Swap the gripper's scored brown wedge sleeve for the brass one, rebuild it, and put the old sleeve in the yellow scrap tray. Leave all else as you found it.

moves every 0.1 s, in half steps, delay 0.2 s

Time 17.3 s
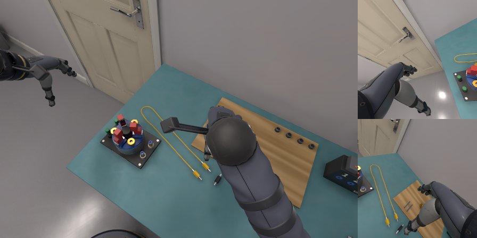C559 R524616307500600500523500597096t515488623i521606624m504606625r487607622l472604602e557608225 L416617347500600500477500403096t515512623i521394624m504394625r487393622l472396602e341604301

hold
E510503
E536511
E567520
E590526
E593527
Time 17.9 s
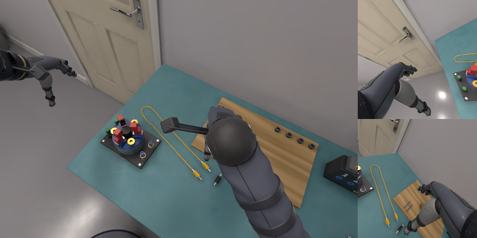C559 R524616307500600500523500597096t515488623i521606624m504606625r487607622l472604602e557608225 L416617347500600500477500403096t515512623i521394624m504394625r487393622l472396602e341604301

E574522
hold
hold
hold
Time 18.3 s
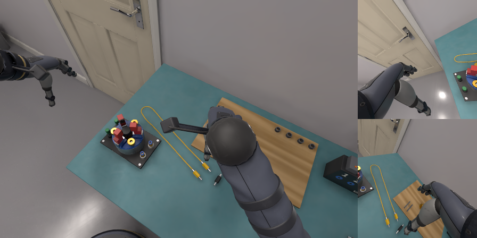C559 R524616307500600500523500597096t515488623i521606624m504606625r487607622l472604602e557608225 L416617347500600500477500403096t515512623i521394624m504394625r487393622l472396602e341604301

hold
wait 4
Li498500500m500512501r500507501l500501501
Li496500500m500543488r500533498l502518507
Li495500500m501558464r501561474l505549500
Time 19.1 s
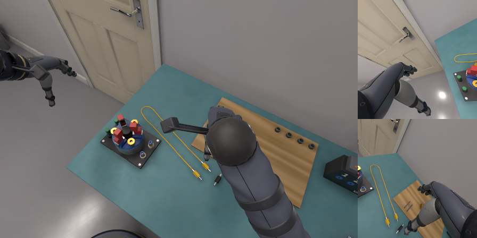C559 R524616307500600500523500597096t515488623i521606624m504606625r487607622l472604602e557608225 L416617347500600500477500403096t515512623i521394624m504394625r487393622l472396602e341604301

Lm502541455r502553453l507561474
Li498500500m502517468r499527453l504540454
Lm501504487r501506475l501514462
Lm500502493r501501493l500500482
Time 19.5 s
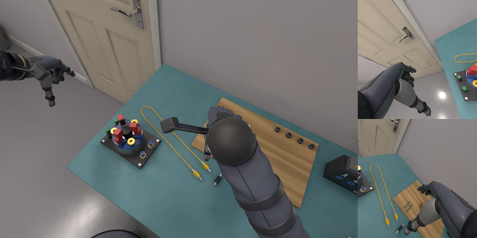C559 R524616307500600500523500597096t515488623i521606624m504606625r487607622l472604602e557608225 L416617347500600500477500403072t515512623i516396624m505454585r488458585l478457589e341604301

Lr501500498
Lm500500497r501500498l500499497
R495500502501500502500 Lr500500498l501500498
R486502504501500506500 Lr500500497
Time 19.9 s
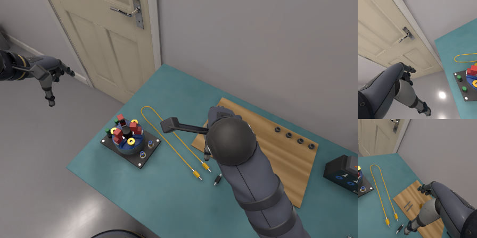C559 R524616307500600500523500597096t515488623i521606624m504606625r487607622l472604602e557608225 L416617347500600500477500403072t515512623i515394624m506457575r490460570l478461561e341604301

R476504506499500513500 Lr500500498
R465506511500500520500e497500508
R456508515502500525500e498498505
R445506515500502530500e496500511
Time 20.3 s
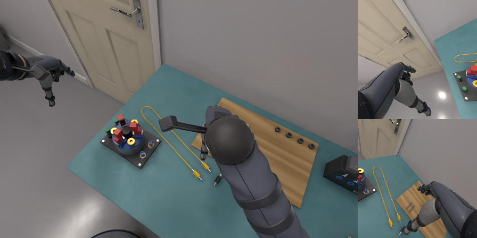C559 R520617308493600500523501597096t515488623i521606624m504606625r487607622l472604602e556609227 L416617347500600500477500403072t515512623i515394624m506457574r490460567l479461559e341604301

R435506515499504538500e496502511
R426502515497504543500e492504517
R417500514493504549500e492506517
R410496513489508555500e491504519
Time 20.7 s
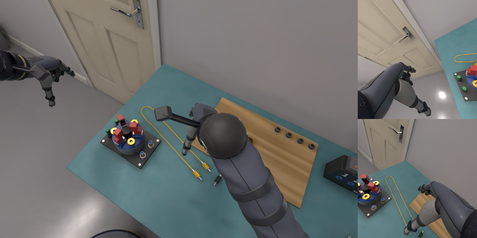C559 R506618312469595501523507597096t515488623i521606624m504606625r487607622l472604602e555609229 L416617347500600500477500403072t515512623i515394624m506457574r490460567l479461559e341604301

R405490513485510561500e491504519
R403482512479512568500e488506523
R402474510474514570500e488506523
R402466510467516574500e485504526
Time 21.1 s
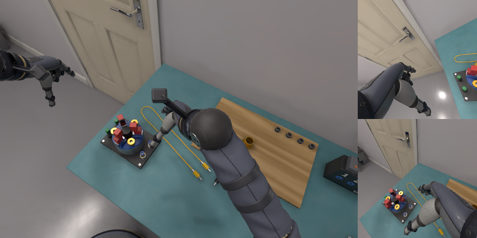C559 R485616315432573496522526594096t515488623i521606624m504606625r487607622l472604602e553610234 L416617347500600500477500403072t515512623i515394624m506457574r490460567l479461559e341605301

R405458513458518579500e485502526
R416452517450520581500e483506527
R425446522442522582500e482506528
R436442528434524583500e482504528
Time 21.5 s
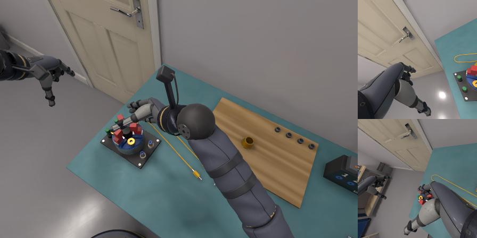C559 R463606318403523493508560580096t515488623i521606624m504606625r487607622l472604602e550611240 L416617347500600500477500403072t515512623i515394624m506457574r490460567l479461559e341605301

R449442533425522583500e480504529
R461444541419520584500e480500529
R473448549414520583500e483494525
R484456553410520583500e481496526
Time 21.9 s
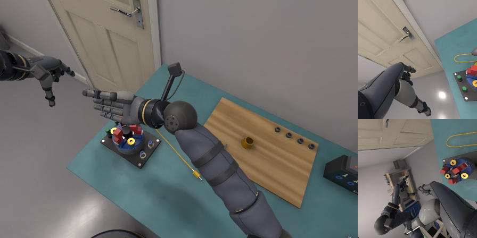C559 R450591325408462514471586541096t515488623i521606624m504606625r487607622l472604602e546611246 L416617347500600500477500403072t515512623i515394624m506457574r490460567l479461559e341604301

R491466559405516583500e481494526
R497480563401514583500e481490526
R502498565398514582500e482490523
R501516563396514582500e480490524
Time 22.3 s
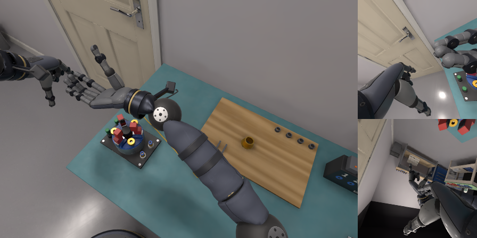C559 R448581340447441561423563493096t515488623i521606624m504606625r487607622l472604602e541609252 L416617347500600500477500403072t515512623i515394624m506457574r490460567l479461559e341604301

R501530558397514584500
R504538553397514584500
R501540543397516584500
R498534531402516584500
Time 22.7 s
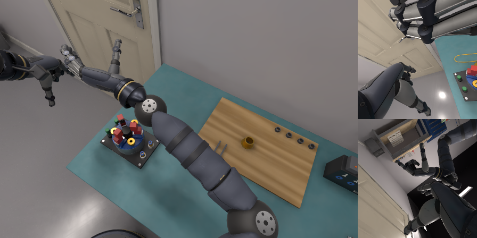C559 R450587355482484597402491481096t515488623i521606624m504606625r487607622l472604602e537607257 L416617347500600500477500403072t515512623i515394624m506457574r490460567l479461559e341604301

R497526519406518585500
R497516508408520584500e487472515
R493508499412520582500e491462510
R490506491415524581500e491458510
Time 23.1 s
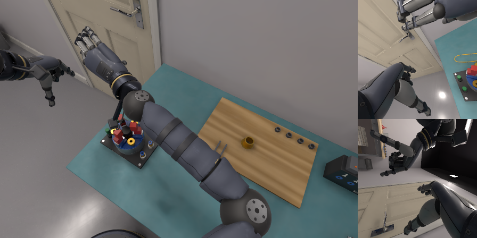C559 R450597361485545588430433522096t515488623i521606624m504606625r487607622l472604602e534602261 L416617347500600500477500403072t515512623i515394624m506457574r490460567l479461559e341604301

R488510488415528576500e489462509 Le503504501
R494516487416532567500e487466510 Le503500501
R508526492418538553500e483466512
R523542497422544536500e481474512
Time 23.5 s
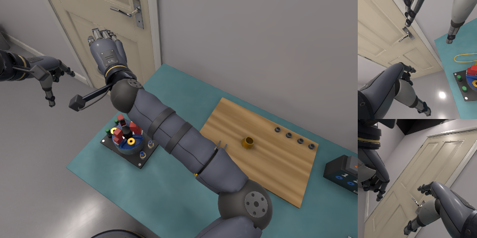C559 R447600358460575552482438576096t515488623i521606624m504606625r487607622l472604602e531594263 L416617347500600500477500403072t515512623i515394624m506457574r490460567l479461559e341605301

R536552497431544517500e480480513
R544554496438538503500
R546554491444532496500
R545546483448526492500
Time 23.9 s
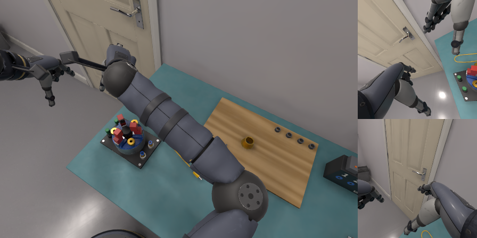C559 R453610355453585522521487597096t515488623i521606624m504606625r487607622l472604602e527589266 L416617347500600500477500403072t515512623i515394624m506457574r490460567l479461559e341605301

R539540474452522490500
R534532468454518490500
R526526465456514493500
R522518464460512493500
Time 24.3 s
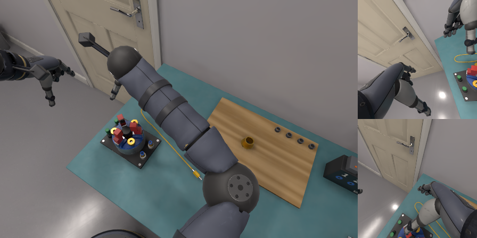C559 R462620350458591496540522589096t515488623i521606624m504606625r487607622l472604602e523587269 L416617347500600500477500403072t515512623i515394624m506457574r490460567l479461559e341605301

R518512466463510494500
R516508467467508495500
R512504468470506496500
R509500470475504498500
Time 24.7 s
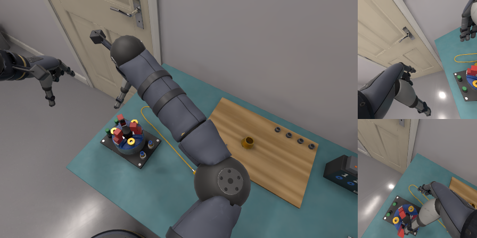C559 R467624341460588473548545575096t515488623i521606624m504606625r487607622l472604602e520586270 L416617347500600500477500403072t515512623i515394624m506457574r490460567l479461559e341605301

R507498475480504498500
R506498480484502498500
R504498485487502499500
R502498490490502498500
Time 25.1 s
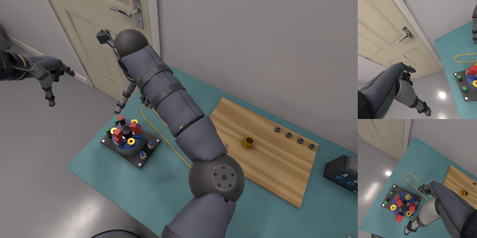C559 R469624335460582459552557564096t515488623i521606624m504606625r487607622l472604602e518585271 L416617347500600500477500403072t515512623i515394624m506457574r490460567l479461559e341605301

R500498496495500498500
R499500498
hold
hold
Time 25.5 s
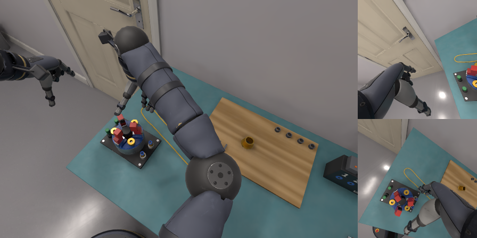C559 R469623333461580455553560560096t515488623i521606624m504606625r487607622l472604602e517585272 L416617347500600500477500403072t515512623i515394624m506457574r490460567l479461559e341605301

R501504497 L499500498502504499500t500499500i500501500
R499520494 L499504494506518499500t500491502i500509502
R496538491 L501508487513538499500t500487501i500512501
R496554491 L499514478518558496500t500486501i500515501
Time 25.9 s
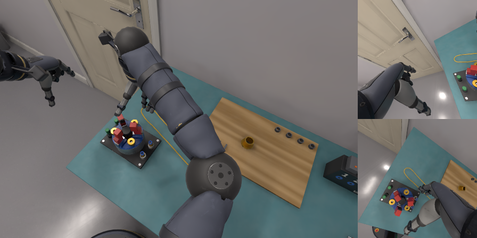C559 R469625332461580455553560560096t515488623i521606624m504606625r487607622l472604602e518586272 L416617347500600502471502404067t515509624i515398625m506457574r490460567l479461559e339605301

R493562490 L498518475523574497500t500489500i500512500
R492558486 L499518472525582498500t500489500i500512500
R491548484 L499518472525584498500t500488500i500512500
R490536482 L499520472524584496500t500489500i500512500
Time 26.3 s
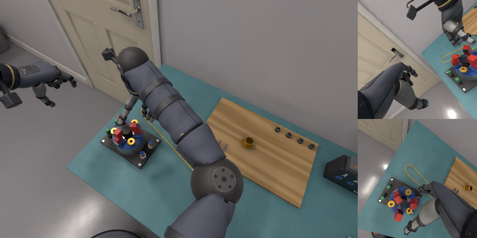C559 R468638330461580455553560560096t515488623i521606624m504606625r487607622l472604602e520593271 L416621342506598516428516432042t515493625i515416625m506456574r490460567l479461559e327611293

R490526482 L497520473526584495500t500490500i500505500
R493514490498500501500 L496520476526584495500t500492500i500505500
L497520477524586496500t500491498i501513497m500500499r500499498l500500499
L499520477524586496500t500499500i500503500m500499500r500499499l500500501
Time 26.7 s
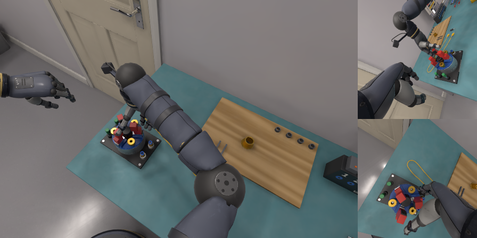C559 R466644327461580454553560560096t515488623i521606624m504606625r487607622l472604602e522596270 L416625337523594527404526491023t515480625i515426626m506457574r490460567l479461559e319616287

L500520476526586495500t501489498i501510498m500500499r500500499l500499500
L499522477524586496500t500502500i499495501m500500501r500500501l500500501
L499522477525586498500i499496501
L499520478525586498500e549502531
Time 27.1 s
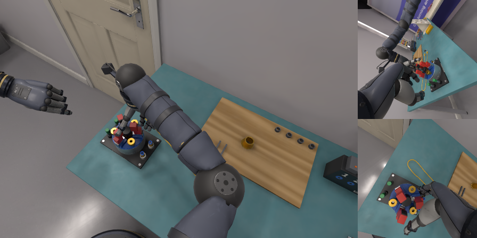C559 R466644327461580454552560560096t515488623i521606624m504606625r487607622l472604602e522596270 L416629332542588524420524554011t516472623i516435624m506456574r490460566l479461559e324622288

L499518478525586498500
L500518480525584498500
L502518480523578499500t500500501
L502514484520562500500e535478524
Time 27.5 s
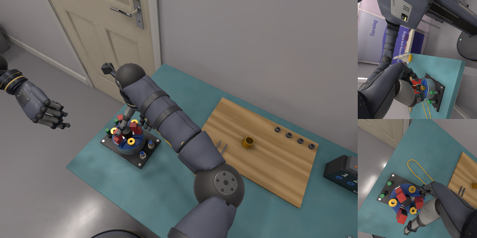C559 R466643327461580454552560560096t515488623i521606624m504606625r487607622l472604602e522596270 L416633327556583510469510594019t515477624i515430626m506456575r490460566l479461560e335622295

L501510488513546501500e515462520
L498504495507524501500e505472511
hold
L499500498
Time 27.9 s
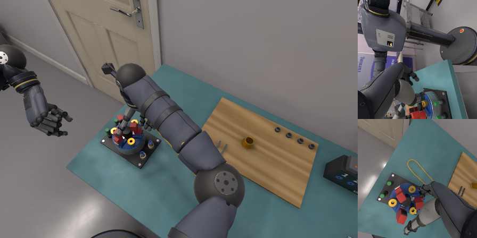C559 R466643327461580454552560560096t515488623i521606624m504606625r487607622l472604602e522596270 L416635324558582499503500600019t515477625i515430626m506456575r490460566l479461560e340617298

hold
R496500502
R475500509
R452500519
R440500528
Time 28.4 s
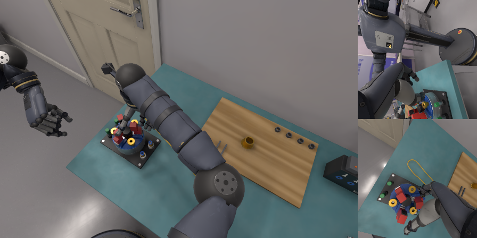C559 R465644327461580454552561560096t515488623i521606624m504606625r487607622l472604602e520596271 L416635324557582499503500600019t515477625i515430626m506456575r490460566l479461560e340617298

R434498533i503497501
R431500532i503493503
R443500529502498504500i502497501m504491503
R500500515i501500500m502494501r504493503
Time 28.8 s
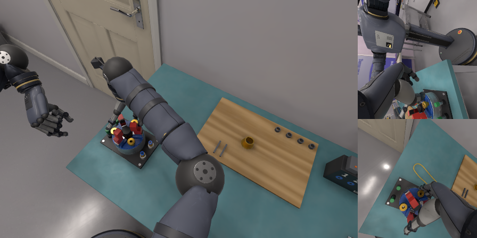C559 R455643334461580455554560559096t515488623i520606624m502614623r485610620l472604602e507595277 L417635324557582499503500600019t515477625i515430626m506456575r490460566l479461560e340617298

R569502498m500499500r502493502e554500483
R593500459r500499500e595502463
R570500430e597502458
R511500456e540502481
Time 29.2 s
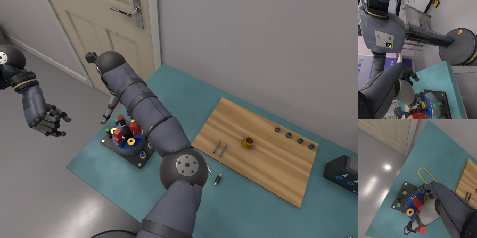C559 R459643336461580455553560560096t515488623i521605624m504605625r488606622l472604602e514596274 L415635324558582499503500600019t515477625i515430626m506456575r490460566l479461560e340617298

R459496501
R434498529
R433500536
R432500534i503492504
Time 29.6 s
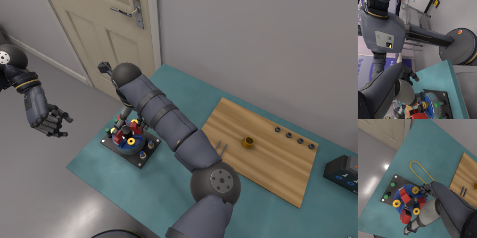C559 R460643330460580455553560560096t515488623i517612621m504606625r488607621l472604602e515596274 L416635323557582499503499600019t515477625i515430626m506456575r490460566l479461560e340617298

R445500529i501498501m504491503
R502500514m502495501r503493503
R569500498i500501500m501499500r502493503
R590500461r500498501e592502466
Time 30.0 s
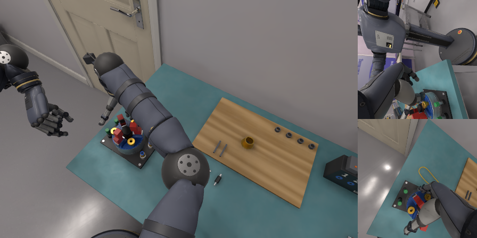C559 R450643337461580455553560560096t515488623i521605625m504606625r487609621l472604602e505595278 L416635324557582499503500600019t515477625i515430626m506456575r490460566l479461560e340617298

R568500431m499501500
R511498456r499501499
R459498501
R434500529
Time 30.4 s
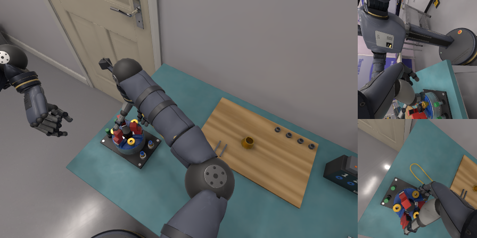C559 R465643328460580455552560560096t515488623i521606624m504606625r488606622l472604602e520596271 L417635324557582499503500600019t515477625i515430626m506456575r490460566l479461560e340617298

R431500537
R432500534i503492504
R445498529m504490502
R503498516i500499500m502494501r504493503
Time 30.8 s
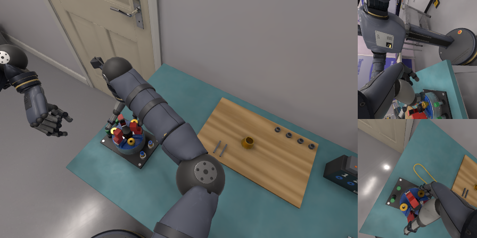C559 R455643334461580455554560560096t515488623i521607624m501614623r485610620l472604602e507596277 L417635324557582498503500600019t515477625i515430626m506456575r490460566l479461560e340617298

R567500499m501499500r503492503e550498485
R590500461i500503499m500501500r501497501e591502464
R568500431r500499500e595502458
R511500456r499501500
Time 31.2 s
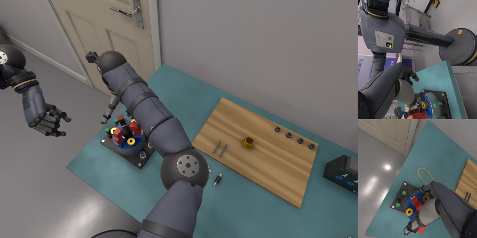C559 R459643336461580455553560560096t515488623i521601626m504605625r488606622l472604602e514595274 L415635324558582499503500600019t515477625i515430626m506456575r490460566l479461560e340617298

R457496501
R434498529
R431500537i503498501
R431500532i503493503
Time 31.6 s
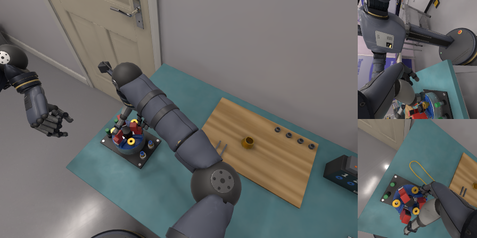C559 R461643330460580455553560560096t515488623i517611622m504606625r488607622l472604602e515595274 L416635323557582499503499600019t515477625i515430626m506456575r490460566l479461560e340617298

R444500527i501498501m504491503
R503500516r503493502
R567500499i500502499m501499500r502491502
R590500461m500501500e592504466
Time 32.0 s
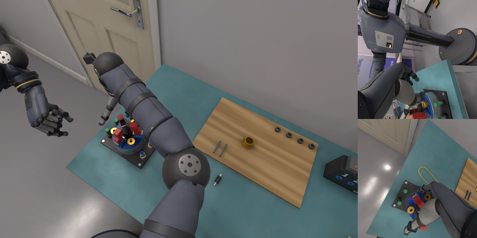C559 R450643337461580455553560560096t515488623i521604625m504606625r487610621l472604602e505595278 L416635324557582499503500600019t515477625i515430626m506456575r490460566l479461560e340617298

R566500432r500499500e595502457
R511498456r499502500e540500481 L502498499500502500500
R459498501e475498513 L496500500
R434500529e440498528
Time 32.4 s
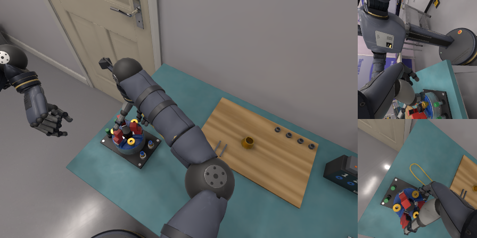C559 R465643328460580455552560560096t515488623i521602625m504606626r488605622l472604602e520596271 L417635324557582499503500600019t515477625i515430626m506456575r490460566l479461560e340617298

R429500538i503502500e429496531
R428502534i507496502e429494527
R442500528i503499501m503492502e438500523
R503498516i501500500m501495501r504493502e490500502
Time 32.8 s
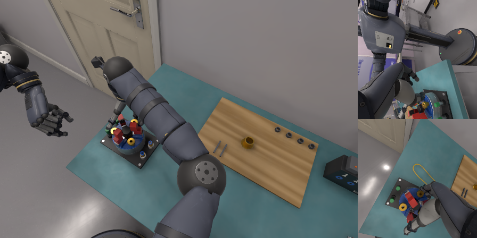C559 R455643334461580455554560560096t515488623i520606624m502613624r486610621l472604602e507594277 L417635324557582498504500600019t515477625i515430626m506456575r490460566l479461560e340618299

R569500498m500499500r502492503
R592502460r500498501
R568500431
R509498457r500501499
